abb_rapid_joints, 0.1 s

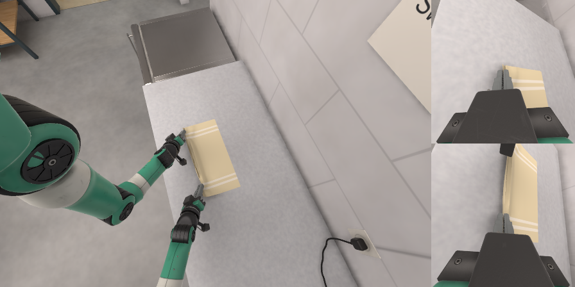R joints -66 5 56 -10 -15 -32, 183 187 24, 33 65 -69, 86 8 50, 2. L joints 50 -17 77 -45 -15 96, 161 463 24, 33 68 -65, 85 8 52, 2. Torso joints 535. Base. Head 75 68. Camera 215 54 847, 10 35 -93, 97 -26 0
T_ROB_R: MoveAbsJ [-66.0,5.2,56.2,-9.5,-15.0,-31.8], vmax, fine, tool0;
T_ROB_R: g_MoveTo 1.6;
T_ROB_L: MoveAbsJ [50.2,-17.2,76.5,-44.5,-15.2,95.8], vmax, fine, tool0;
T_ROB_L: g_MoveTo 1.6;
Set_torso [535.5];
Set_base [0.0,0.0,0.0];
Set_head [74.8,68.5];

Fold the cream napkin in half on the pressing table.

T_ROB_R: MoveAbsJ [-67.4,4.6,57.6,-15.2,-16.0,-25.5], vmax, fine, tool0;
T_ROB_R: g_MoveTo 15.6;
T_ROB_L: MoveAbsJ [51.6,-18.2,78.3,-38.5,-15.3,89.0], vmax, fine, tool0;
T_ROB_L: g_MoveTo 15.6;
Set_base [-0.1,-0.1,0.0];
